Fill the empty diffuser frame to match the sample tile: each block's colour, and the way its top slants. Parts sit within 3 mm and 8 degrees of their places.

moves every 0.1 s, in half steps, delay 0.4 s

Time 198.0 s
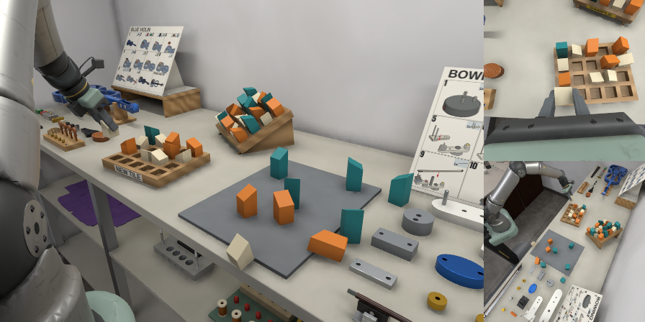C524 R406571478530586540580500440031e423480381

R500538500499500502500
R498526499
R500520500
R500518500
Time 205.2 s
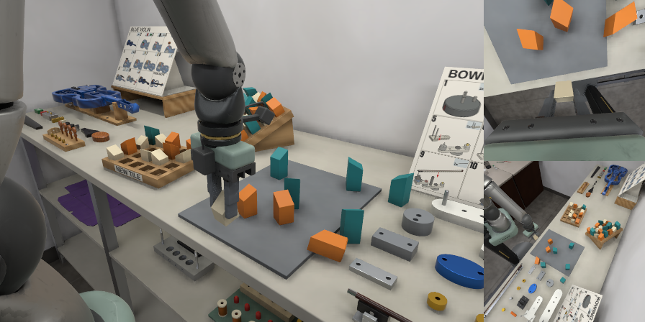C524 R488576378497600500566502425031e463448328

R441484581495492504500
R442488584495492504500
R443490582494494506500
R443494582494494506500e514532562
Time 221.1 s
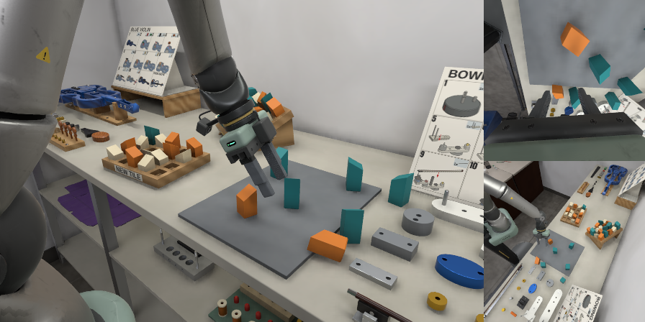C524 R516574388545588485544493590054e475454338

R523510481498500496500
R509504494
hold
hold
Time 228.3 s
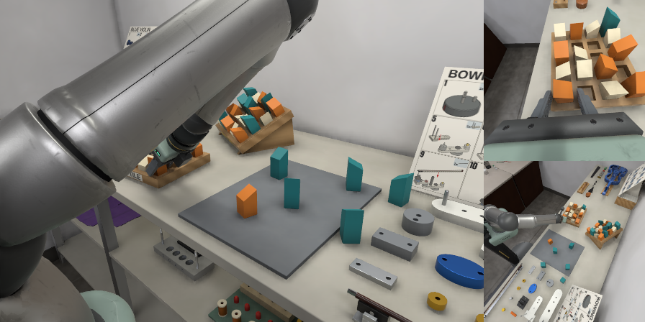C524 R443590450444571543560500580050e510495360

R501450498498498499500
R505442496497502498500
R514446488493504496500
R538462472485506491500
R560476455479510485504
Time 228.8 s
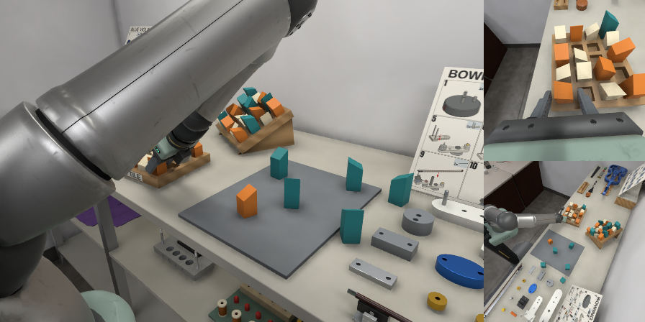C524 R443587450443571542559500580050e510494359

R575486443474512482500
R582494435472514481500
R584500434473516479500
R584502434474516477500
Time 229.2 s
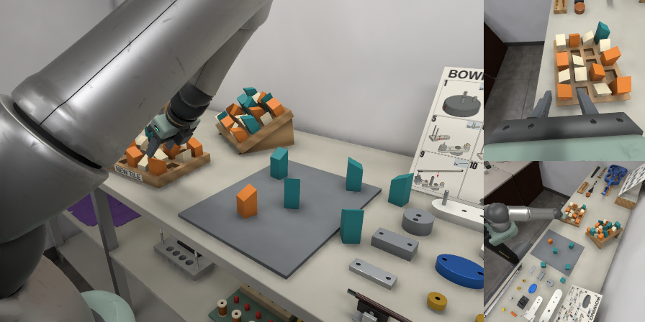C524 R447576447448576539562502579050e505482353

R584506434474516477500
R587510434474516477500
R587512434477516477500
R584514434478516475500
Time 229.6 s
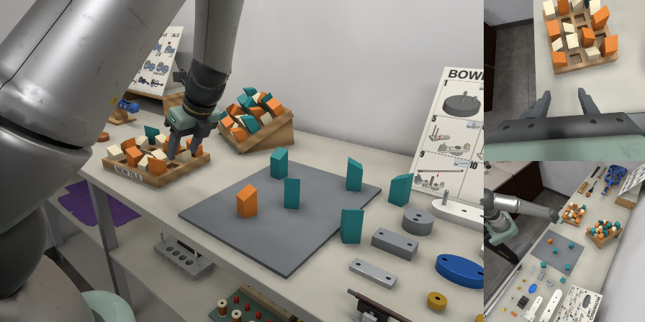C524 R465574433463589528571507570054e495468345

R581518437478516475500
R570522447480514479500
R549522462486510484500
R531518477492506490500
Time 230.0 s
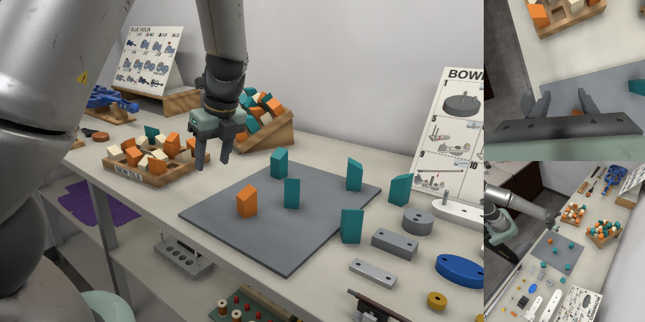C524 R483576418482597514580506560054e486461341

R513510489497502493500
hold
R500500500498500499500
hold
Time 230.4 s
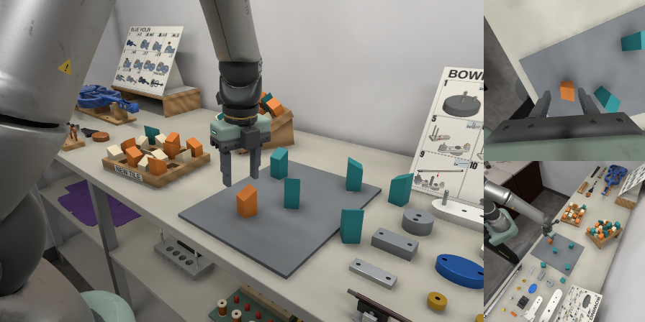C524 R498580407497600502586501550054e483459342

hold
R499522502
R499542502500502500500
R500542500
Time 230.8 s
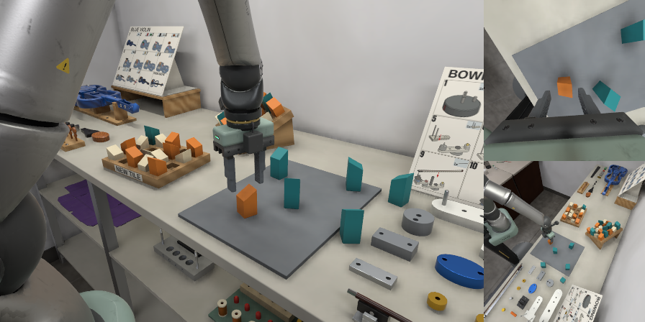C524 R500581405500600500587500549054e482459343

R500532500
R500518500
hold
hold
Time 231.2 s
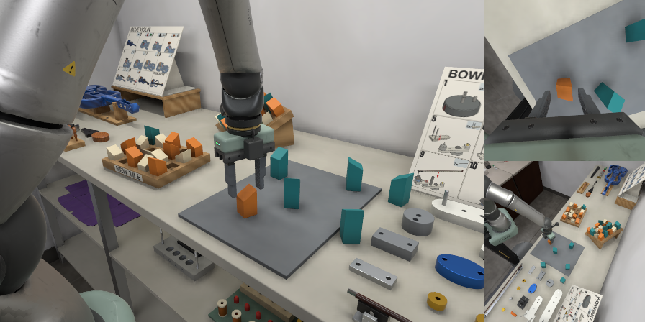C524 R500586406500600500587500549054e484461346

hold
R500500500500500500460
R500500500500500500460
R500500500500500500461
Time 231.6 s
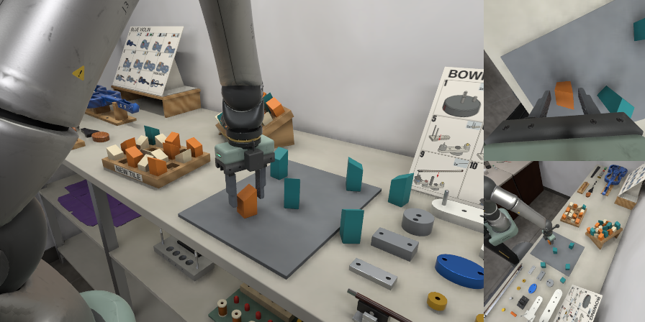C524 R500590406500600500587500549054e485463348

hold
R500496500
R499476502500498500500
R495454504500496500500e490482475
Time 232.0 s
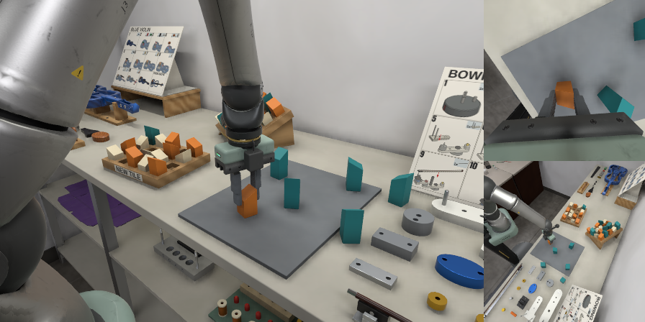C524 R500590406500600500587500549031e485463348

R481436516500494500500
R466428533500492500500
R449436549500490500500
R440448557500490500500
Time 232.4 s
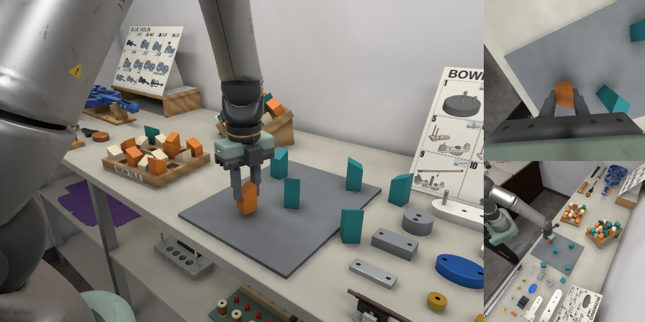C524 R499587406500600500587500550031e484462347

R433460564500490500500
R431468568500490500500
R431476568500488500500
R429480567500488500500
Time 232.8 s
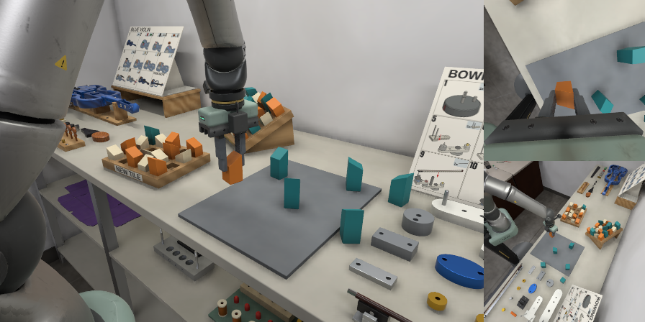C524 R491572414500600500584500555031e479458344

R426486567502490501500e491522546
R427488570502490501500e491528549
R429492571500490500500
R425494569500490500500
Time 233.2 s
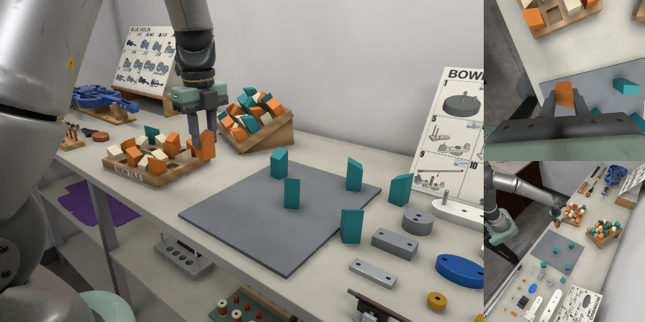C524 R476565429501600500579500562031e474459350

R428498568500490500500
R428500568502490501500
R427502570502490501500
R427502570500490500500
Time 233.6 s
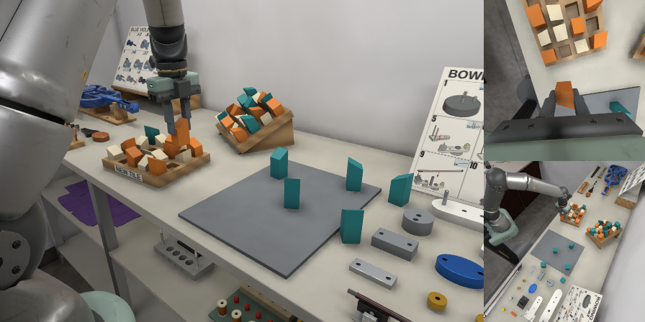C524 R459563444500600500574500568031e471465362

R427506570500490500500
R428512568502490501500
R430514565503490499500
R438516560501490498500
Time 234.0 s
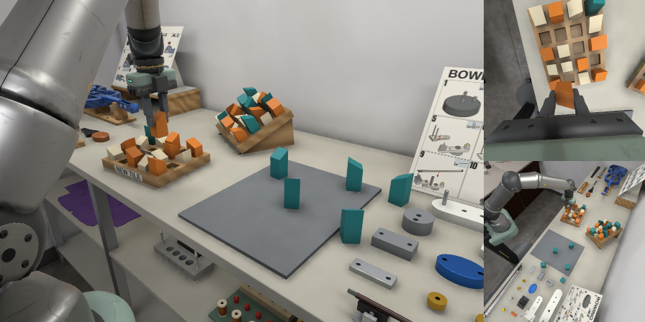C524 R443563460500600500568500573031e464474375

R452518544500492500500
R472516527502496501500
R487508513
hold
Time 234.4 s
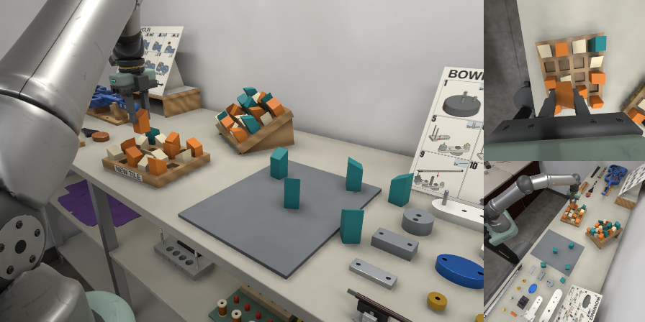C524 R427565475500600500562500578031e454487388

hold
hold
R502520501
R503544499498498499500
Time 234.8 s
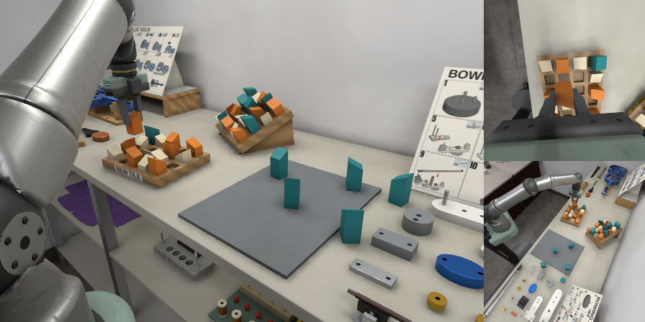C524 R422568480500600500560500580031e447496394

R501560498e510524511
R500562500
R500552500
R500538500
R501526498
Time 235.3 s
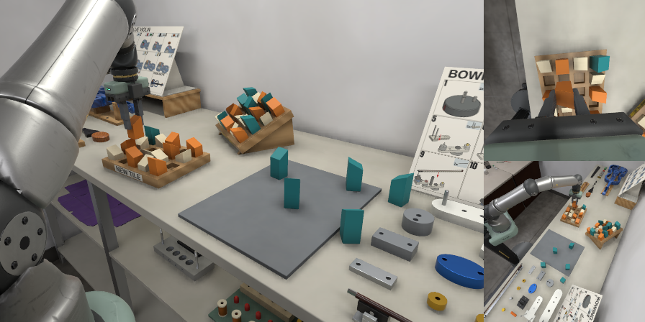C524 R422573480500600500559500580031e447498395

R500522500
R500518500
R501518498
hold
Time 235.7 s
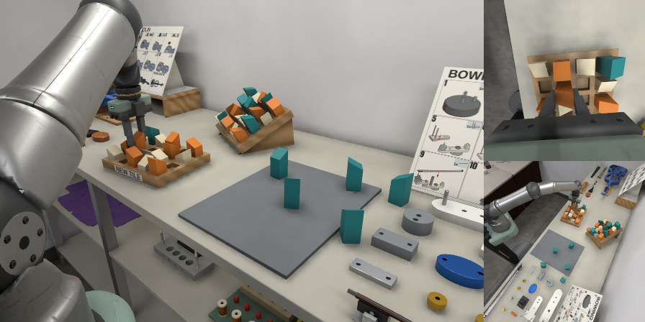C524 R422584480500600499559500581031e448503397

R502502501
hold
hold
R501500498500500500519
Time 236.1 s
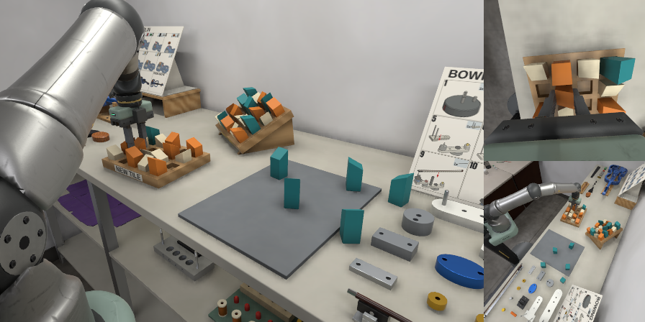C524 R422588480500600500559500581031e448504397

hold
hold
hold
R499496502
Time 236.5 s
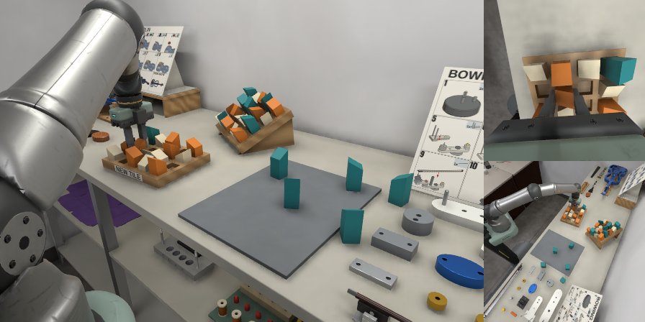C524 R422589480500600500559500581031e448505397

R500476500
R501456498
R511448493500506500500
R524454484500512500500
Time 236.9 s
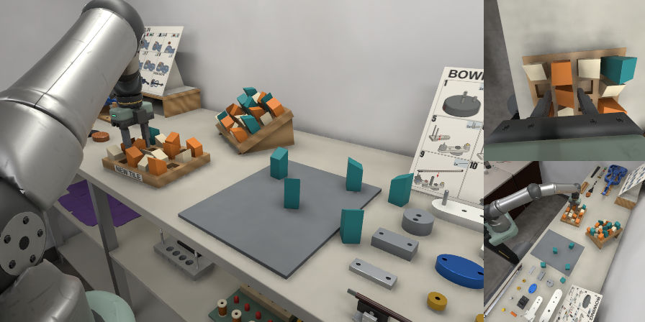C524 R422589480500600499559500581050e449504397

R549462469500518500500
R570470454500522500504
R585478444500526500500
R589486442500528500500
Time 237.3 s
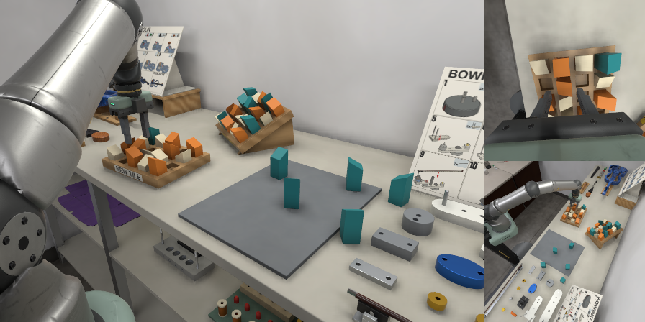C524 R424580479500600500562500579050e449500395

R588490441498528499500e551450451
R586492443498528499500
R588492444500528500500
R589494442500526500500
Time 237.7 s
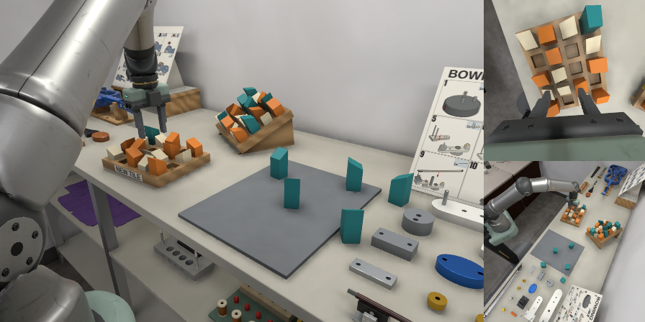C524 R440574468500600500575500566054e458486387

R589498442499526502500
R589500442499528502500
R589498442500528500500
R586500443500528500500
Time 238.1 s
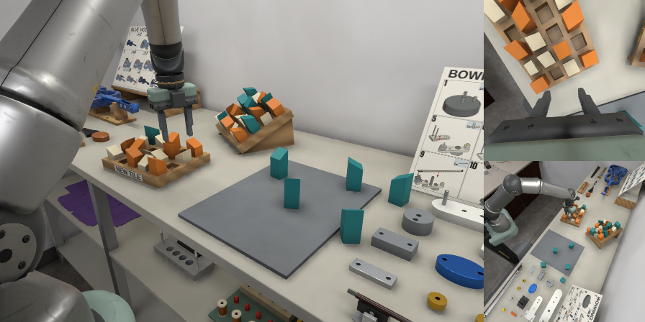C524 R459572455501600500587499549054e468476375

R588502441498528499500
R589504442498528499500
R589504442500526500500e530490462
R589506442500526500500
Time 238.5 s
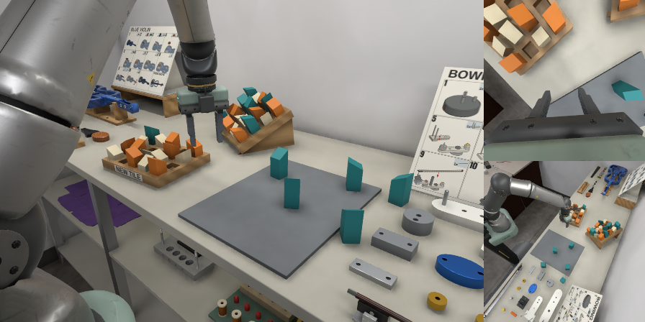C524 R479572442500600500596500529054e475469365

R589506442500528500500
R585508444500528500500
R583514445500526500500
R578516449500524500500
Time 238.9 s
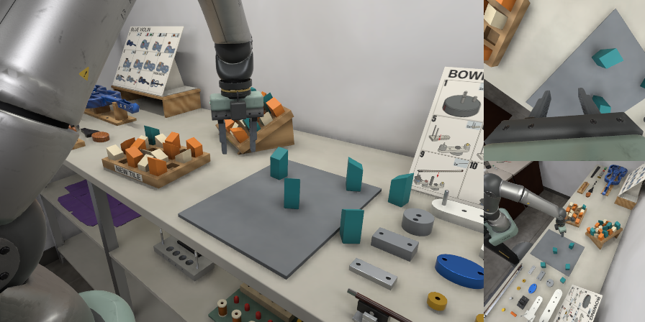C524 R499573429500600500600500509054e480465356

R559516461500518500500
R538516476500512500500
R518510490498506499500
hold
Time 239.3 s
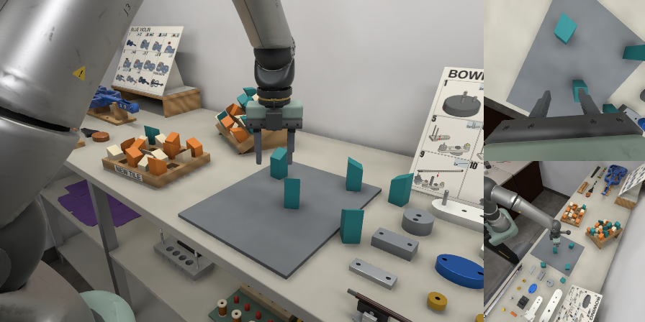C524 R517575417500600500599500488054e486464350

hold
hold
R498518499500502500500
R498536499
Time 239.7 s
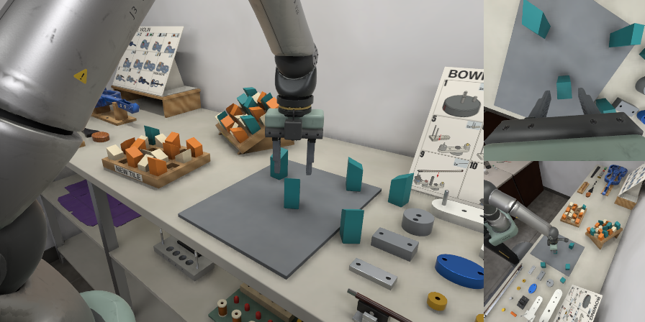C524 R525578412500600500598500480054e489466348

R500540500500502500500
R500532500
R498518499
hold
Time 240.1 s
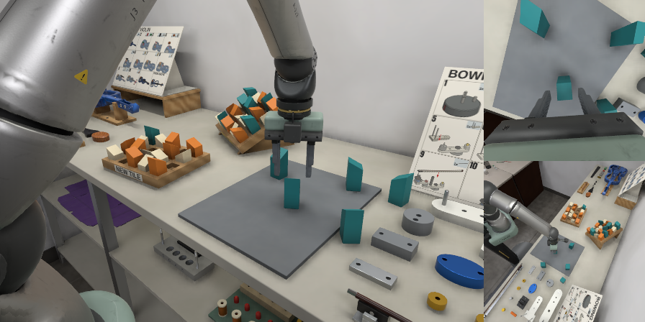C524 R524580412500600500598500479054e490466349

hold
hold
R502500501500500500460
R500500500500500500460
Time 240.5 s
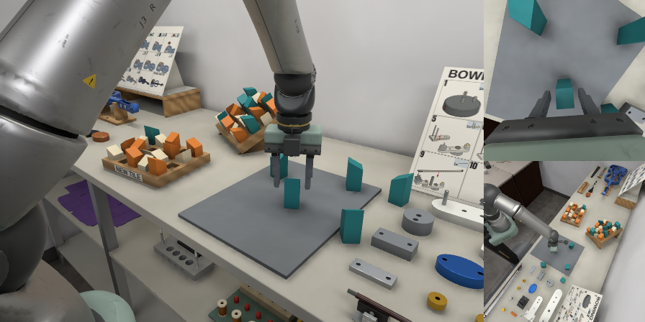C524 R524586412500600500598500479054e491469351

R500500500500500500460
R500500500500500500490
R500496500500500500490
R499474502500502500490e497490486
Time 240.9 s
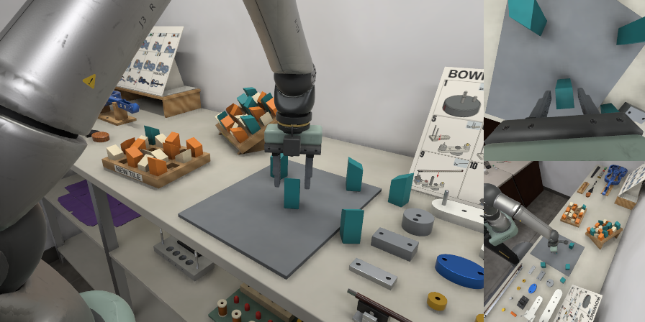C524 R524586412500600500598500479036e491469351

R493450503500504500500
R478432513500508500500
R460424527500510500500
R441430539500512500500
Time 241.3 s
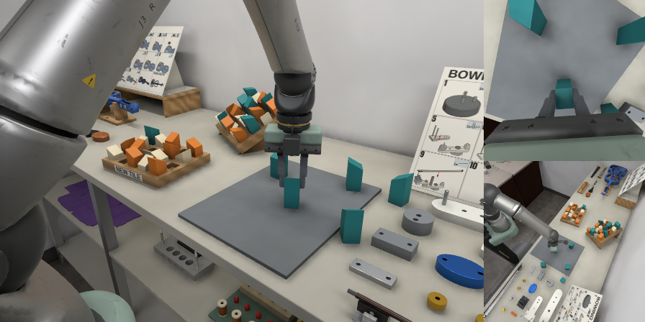C524 R524585412500600500598500478031e491469351

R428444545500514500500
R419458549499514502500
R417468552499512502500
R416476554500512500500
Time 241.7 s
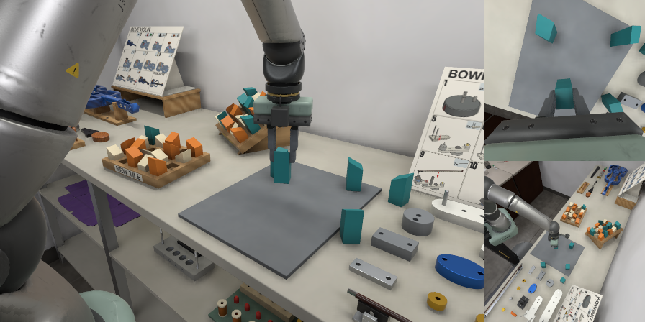C524 R518570416500600500596500472031e485463348

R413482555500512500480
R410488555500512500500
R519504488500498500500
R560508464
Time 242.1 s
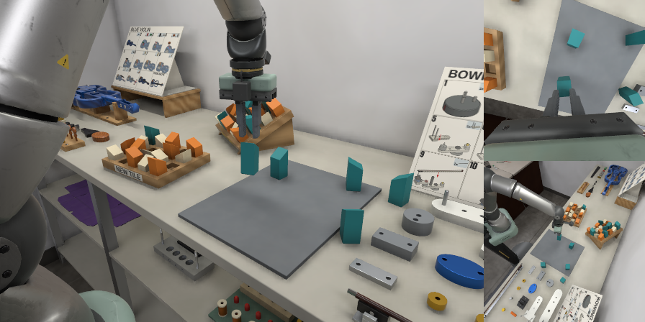C524 R500561428500600500593500463021e476460351

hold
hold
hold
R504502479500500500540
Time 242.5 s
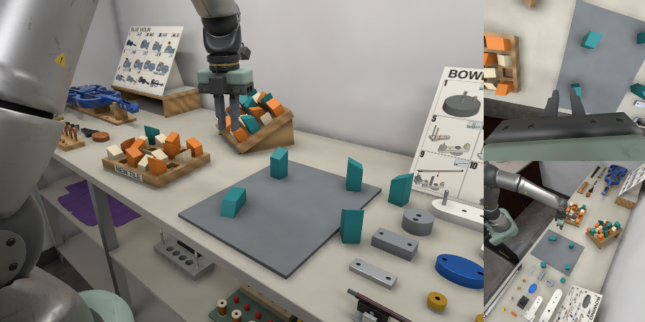C524 R495560431501600499591499460021e471460355

R497510463500498500540
R495530450500498500540
R495552443500498500523
R494568445
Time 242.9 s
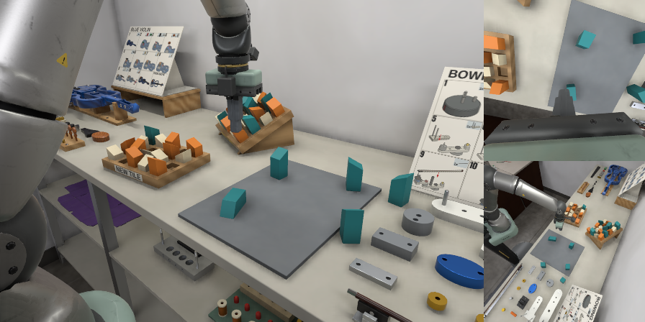C524 R495560430500600500592500460000e472460353

R496576453
R499578464500498500500
R497572475e524520519
R497554486
